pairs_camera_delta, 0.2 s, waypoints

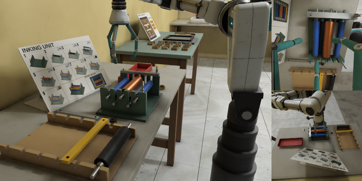R -68 -143 1027, 0 93 37, 69 27 -68, 96, tips 0 -55 200, 47 28 200, -47 27 200. Camera 457, 0 -93 -37

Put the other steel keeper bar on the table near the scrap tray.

position x=+16 y=-5 z=+14 rotation rx=+0.0 ry=+10.7 rz=+4.2 grip=+1 thumb thumb_x=+0 thumb_y=+0 thumb_z=+0 index index_x=+0 index_y=+0 index_z=+0 middle middle_x=+0 middle_y=+0 middle_z=+0
